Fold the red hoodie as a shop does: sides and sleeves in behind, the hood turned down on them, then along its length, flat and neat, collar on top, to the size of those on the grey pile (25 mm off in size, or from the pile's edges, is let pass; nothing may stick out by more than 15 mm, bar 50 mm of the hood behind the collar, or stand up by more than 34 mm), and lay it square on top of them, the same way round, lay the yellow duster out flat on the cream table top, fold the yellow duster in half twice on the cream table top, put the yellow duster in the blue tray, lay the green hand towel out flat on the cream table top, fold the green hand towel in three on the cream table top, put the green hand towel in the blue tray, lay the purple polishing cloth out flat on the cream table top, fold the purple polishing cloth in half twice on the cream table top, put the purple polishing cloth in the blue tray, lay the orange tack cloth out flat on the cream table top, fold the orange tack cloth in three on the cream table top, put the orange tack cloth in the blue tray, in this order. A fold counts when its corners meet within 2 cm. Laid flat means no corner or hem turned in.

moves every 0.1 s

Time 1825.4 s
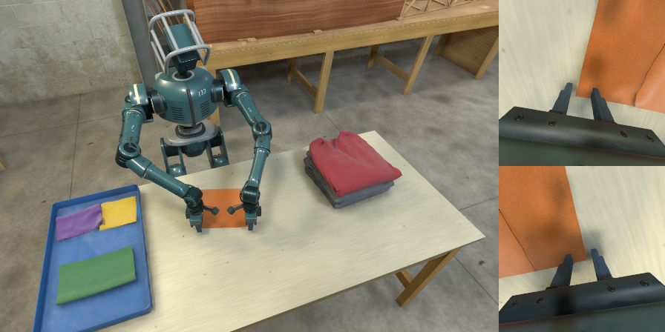C544 R447785443500600503505503400035e383698467 L502785445500600503495497600035e516706514

R499503501500500501496 L500504502500500500497
R499503502 L500504503
R500504501499500500497 L500504502500500500496
R499504502 L500504503
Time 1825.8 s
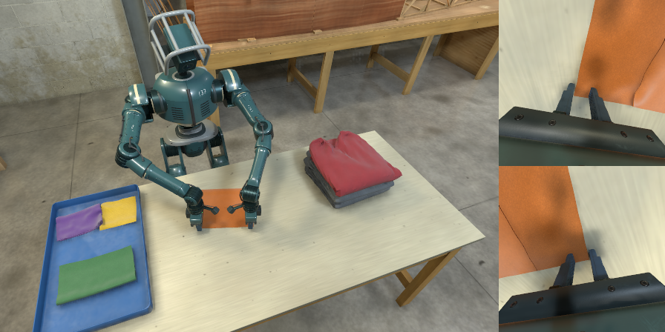C544 R447785444500600503505503400028e383698467 L502785446500600503495497600028e517706514

R499503502500500500496 L500504502500500500496
L500504502
R500504502500500501496 L500504502500500500495
L500504503
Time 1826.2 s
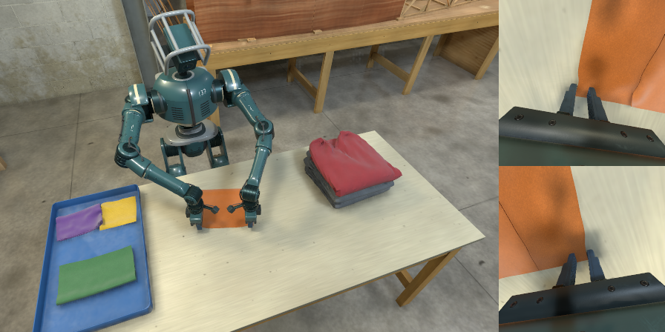C544 R446785444500600503505503400021e383698467 L502785447500600503495497600021e518706515

R499504503500500500494 L500504503501500500495
hold
R499504503501500501495 L500504503500500500494
R499504503
